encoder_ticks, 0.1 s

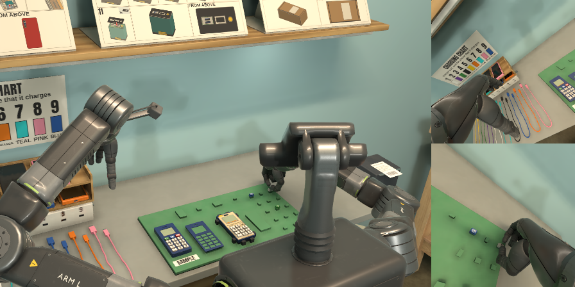R joints 65 54 -51 85 54 -68 28, 610 -374 24, 0 0 -100, 100 -7 0, 2, tips 18 35 106, 18 59 108, 7 43 75, -10 40 66, -21 39 60. L joints 114 49 -67 106 80 -101 53, 480 215 304, 0 0 -100, -100 0 0, 96, tips 15 12 123, 21 -106 124, 4 -106 125, -13 -107 122, -28 -104 102. Torso joints 233. Base. Camera -423 478 864, 76 -46 -46, -49 -87 6
2789,2661,1471,3010,2664,1269,2367,2,18,35,106,18,59,108,7,43,75,-10,40,66,-21,39,60,3343,2604,1283,3251,2961,896,2656,96,15,12,123,21,-106,124,4,-106,125,-13,-107,122,-28,-104,102,233,0,0,2048

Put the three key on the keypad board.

2783,2657,1470,3006,2660,1276,2369,4,18,33,107,18,60,108,7,43,75,-10,40,66,-21,39,59,3343,2604,1283,3251,2961,896,2656,96,15,12,123,21,-106,124,4,-106,125,-13,-107,122,-28,-104,102,233,0,0,2048
